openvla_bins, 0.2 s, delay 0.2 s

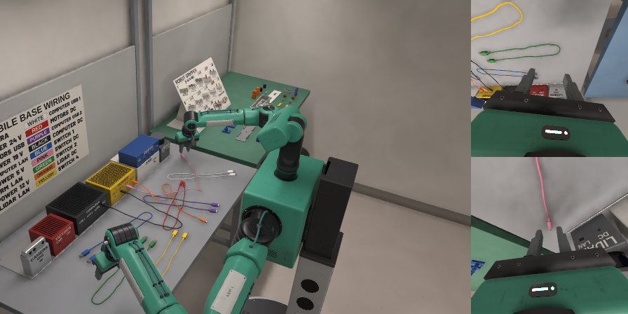R -261 -37 2122, -24 66 72, -85 21 -48, 29. L -389 346 1274, -39 60 70, -66 35 -66, 60. Base. Camera 1178, 9 -84 -53

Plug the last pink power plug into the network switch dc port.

125 136 137 128 128 128 59 128 128 128 128 128 128 139 128 128 128
